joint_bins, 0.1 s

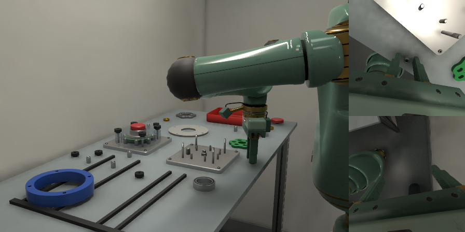R joints 92 22 89 122 53 121 -5, 147 -580 939, 0 0 -100, 0 -100 0, 110. L joints 90 16 -102 123 105 -100 166, 317 21 841, 0 0 -100, 42 -91 0, 30. Torso joints 273. Base. Camera 64 981 1195, 45 -86 -24, -89 -46 0

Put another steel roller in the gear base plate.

128 128 128 128 128 128 128 255 128 128 128 128 128 128 128 69 128 128 128 128
